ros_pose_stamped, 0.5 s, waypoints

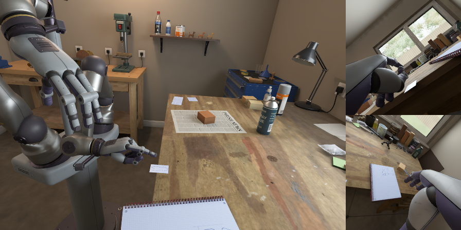R 415 -356 1194, 0 0 -100, 98 -18 0, 106, tips 17 -25 128, 30 128 130, 5 129 130, -19 129 126. L 463 -141 916, 72 25 -65, -62 -21 -76, 0, tips 36 -86 104, 29 -124 133, 5 -28 84, -11 -25 77. Camera 735 -618 1365, -30 86 -41, 93 35 6
right_pose: {position: {x: 0.4148, y: -0.3555, z: 1.1944}, orientation: {x: 0.768, y: 0.641, z: 0.000, w: 0.001}}
right_gripper: {position: 0.1056}
right_thumb: {thumb_x: 0.0168, thumb_y: -0.0255, thumb_z: 0.1284}
right_index: {index_x: 0.0298, index_y: 0.1277, index_z: 0.1295}
right_middle: {middle_x: 0.0055, middle_y: 0.1288, middle_z: 0.1303}
right_ring: {ring_x: -0.0190, ring_y: 0.1288, ring_z: 0.1257}
left_pose: {position: {x: 0.4632, y: -0.1408, z: 0.9157}, orientation: {x: -0.738, y: 0.530, z: -0.242, w: 0.341}}
left_gripper: {position: 0.0000}
left_thumb: {thumb_x: 0.0360, thumb_y: -0.0858, thumb_z: 0.1040}
left_index: {index_x: 0.0294, index_y: -0.1238, index_z: 0.1327}
left_middle: {middle_x: 0.0055, middle_y: -0.0277, middle_z: 0.0836}
left_ring: {ring_x: -0.0106, ring_y: -0.0245, ring_z: 0.0773}

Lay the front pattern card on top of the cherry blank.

right_pose: {position: {x: 0.4146, y: -0.3559, z: 1.1939}, orientation: {x: 0.768, y: 0.641, z: 0.000, w: 0.001}}
right_thumb: {thumb_x: 0.0166, thumb_y: -0.0264, thumb_z: 0.1277}
right_index: {index_x: 0.0302, index_y: 0.1277, index_z: 0.1295}
right_ring: {ring_x: -0.0188, ring_y: 0.1289, ring_z: 0.1257}
left_pose: {position: {x: 0.4665, y: -0.1439, z: 0.9177}, orientation: {x: -0.707, y: 0.508, z: -0.285, w: 0.400}}
left_thumb: {thumb_x: 0.0359, thumb_y: -0.0858, thumb_z: 0.1046}
left_index: {index_x: 0.0298, index_y: -0.1235, index_z: 0.1323}
left_middle: {middle_x: 0.0055, middle_y: -0.0276, middle_z: 0.0839}
left_ring: {ring_x: -0.0105, ring_y: -0.0244, ring_z: 0.0778}
